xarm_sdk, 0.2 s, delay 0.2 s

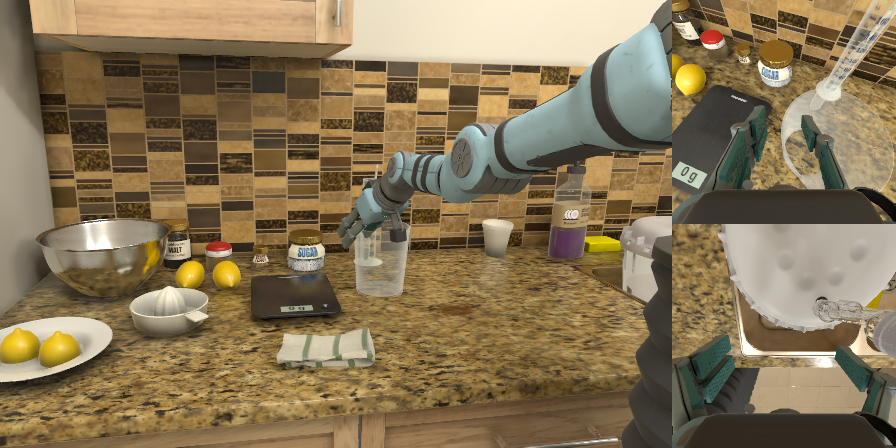R 521 -387 211, 0 0 -100, 0 -100 0, 120. L 711 333 134, 72 22 -66, 35 -93 6, 45. Camera -280 552 401, 96 -17 -24, -17 -99 2
right.set_servo_cartesian([521.4, -387.4, 211.2, 180.0, 0.0, 0.0])
right.set_gripper_position(850)
left.set_servo_cartesian([710.9, 333.4, 134.0, 174.5, -48.7, 24.6])
left.set_gripper_position(319)

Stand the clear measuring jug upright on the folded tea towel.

right.set_servo_cartesian([521.0, -387.4, 211.3, 180.0, 0.0, 0.0])
left.set_servo_cartesian([711.1, 332.0, 132.8, 174.4, -48.6, 24.6])
left.set_gripper_position(36)
